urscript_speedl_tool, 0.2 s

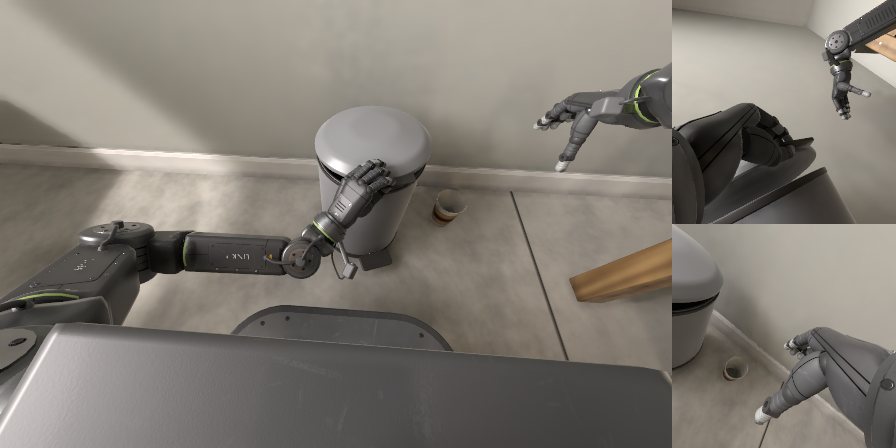R 368 311 335, 0 100 0, 7 0 100, 81, tips 13 -10 103, 18 89 104, 3 89 105, -11 90 102, -24 88 86. L 94 377 297, 76 25 60, -13 96 -23, 3, tips 14 -37 103, 18 -51 105, 3 -54 106, -10 -71 102, -23 -72 92. Camera 758, 0 87 50, 100 0 0

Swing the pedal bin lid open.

speedl(in_tool([0.000, 0.000, 0.000, 0.00, 0.00, 0.00]), a=5) # right
rq_move(0) # right
set_thumb([0.000, 0.000, 0.000]) # right
set_index([0.000, 0.000, 0.000]) # right
set_middle([0.000, 0.000, 0.000]) # right
set_ring([0.000, 0.000, 0.000]) # right
set_little([0.000, 0.000, 0.000]) # right
speedl(in_tool([-0.006, -0.089, -0.019, -0.17, 0.02, -0.33]), a=5) # left
rq_move(255) # left
set_thumb([0.000, 0.000, 0.000]) # left
set_index([0.000, 0.000, 0.000]) # left
set_middle([0.000, 0.000, 0.000]) # left
set_ring([0.000, 0.000, 0.000]) # left
set_little([0.000, 0.000, 0.000]) # left
